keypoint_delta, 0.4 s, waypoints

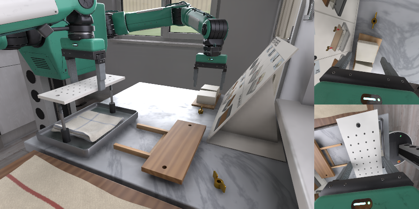R -194 162 526, 0 100 0, -90 0 43, 89. L 208 231 746, 0 100 0, -94 0 35, 91. Base. Camera 1089, 0 39 92, 100 -1 0

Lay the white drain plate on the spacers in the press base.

R499509500490501504508501495 B500500500
